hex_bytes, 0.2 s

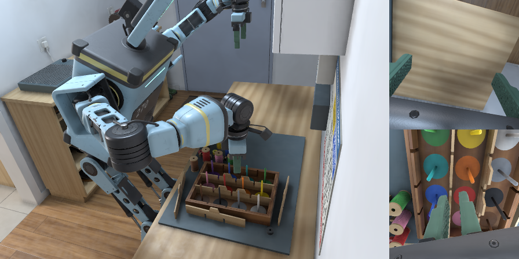R 70 645 755, -1 100 1, -6 1 -100, 15. L 152 442 1326, 0 100 0, 33 0 94, 110. Base. Camera 751, -5 55 83, 100 9 0

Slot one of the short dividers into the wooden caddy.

8C78677D87E481162ADD4800800800800800800000800800800
